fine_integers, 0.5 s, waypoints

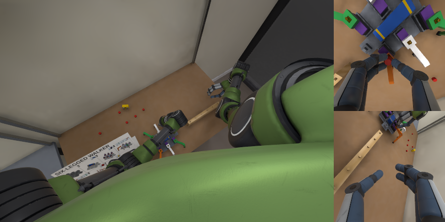R 426 -458 184, 1 81 -59, 44 53 73, 27, tips 0 -22 146, 12 21 147, -12 22 147. L 327 -97 95, 0 0 -100, 53 85 0, 8, tips 0 13 145, 12 -12 146, -12 -12 146. Base. Camera 88 -21 1006, 36 -12 -93, -32 -95 0
42595,-45771,18368,-6063,-25733,-13065,2694,0,-2250,14565,1152,2145,14718,-1152,2163,14707,32745,-9652,9520,-8635,-30162,-39,771,0,1253,14510,1151,-1226,14631,-1152,-1229,14645,0,0,0

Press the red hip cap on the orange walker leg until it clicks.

42583,-45758,18370,-6062,-25733,-13067,2708,0,-2202,14508,1151,2157,14713,-1152,2174,14702,32738,-9595,9265,-8638,-30159,-42,0,0,1053,14410,1151,-1026,14531,-1152,-1028,14543,8,13,0
